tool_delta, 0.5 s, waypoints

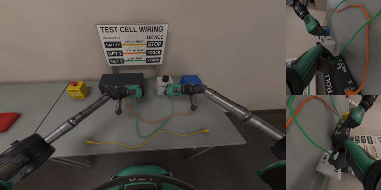R 178 482 463, -2 73 68, -100 1 -3, 4, tips 15 33 124, 16 60 125, 7 45 64, -10 42 57, -21 42 52. L -44 481 446, -3 72 69, -100 1 -5, 4, tips 15 -33 124, 16 -59 125, 7 -45 62, -10 -43 56, -22 -42 51. Base. Head -2 43. Camera 563, 0 74 67, 100 0 0

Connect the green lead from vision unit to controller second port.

R510501522500501500496t501507498i501493498m500500500r500500500l500500500 L510501524500501498496t501487496i502513496m500500500r500500500l500500500 B500500500
